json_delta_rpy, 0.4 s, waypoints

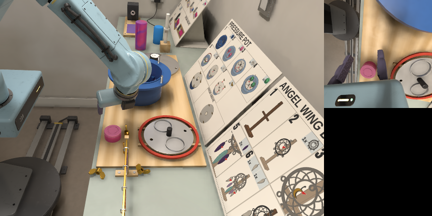R 528 -111 73, -15 40 -91, 94 35 0, 62. Base. Camera 565 -737 549, 11 79 -60, 99 -8 8

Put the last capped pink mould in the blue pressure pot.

{"arm": {"position": {"x": -5.3, "y": -14.8, "z": -4.9}, "rotation": {"roll": 0.1, "pitch": -0.1, "yaw": 27.0}}, "base": {"forward": 0.0, "left": -0.1, "turn_left": 0.0}}
